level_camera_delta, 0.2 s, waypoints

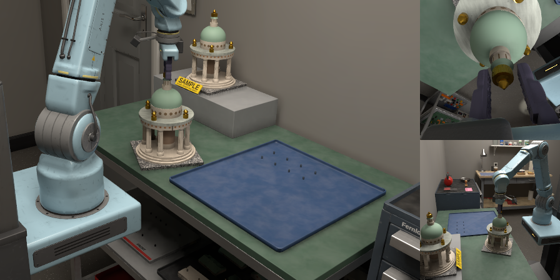R -102 466 1486, -1 100 0, 19 0 -98, 30. Camera 729, 2 42 91, 100 -5 0

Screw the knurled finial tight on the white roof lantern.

R493500497500445499500
